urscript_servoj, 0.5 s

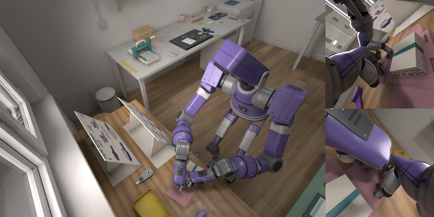R joints 71 15 -36 89 29 -76 10, 606 -45 0, 0 0 -100, 89 45 0, 22, tips 17 21 107, 17 72 108, 6 44 74, -10 40 66. L joints 56 15 -31 102 27 -52 -21, 592 1 15, 48 -9 -88, -54 76 -37, 0, tips 21 -44 80, 18 -42 122, 6 -44 74, -10 -40 66. Torso joints 344. Base. Camera 896 188 1001, -47 -50 -73, -66 74 -9
servoj([1.2456, 0.2670, -0.6256, 1.5620, 0.4999, -1.3322, 0.1762]) # right
rq_move(197) # right
set_thumb([0.017, 0.021, 0.107]) # right
set_index([0.017, 0.072, 0.108]) # right
set_middle([0.006, 0.044, 0.074]) # right
set_ring([-0.010, 0.040, 0.066]) # right
servoj([0.9797, 0.2671, -0.5467, 1.7869, 0.4734, -0.9144, -0.3629]) # left
rq_move(255) # left
set_thumb([0.021, -0.044, 0.080]) # left
set_index([0.018, -0.042, 0.122]) # left
set_middle([0.006, -0.044, 0.074]) # left
set_ring([-0.010, -0.040, 0.066]) # left
set_torso([0.344])
set_base([0.000, 0.000, 0.0000])

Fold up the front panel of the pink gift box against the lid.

servoj([1.2471, 0.2656, -0.6259, 1.5564, 0.5006, -1.3305, 0.1745]) # right
rq_move(198) # right
set_index([0.017, 0.073, 0.108]) # right
servoj([0.9751, 0.2690, -0.5495, 1.7704, 0.4728, -0.9106, -0.3681]) # left
set_index([0.019, -0.035, 0.119]) # left
set_base([0.000, 0.000, 0.0002])
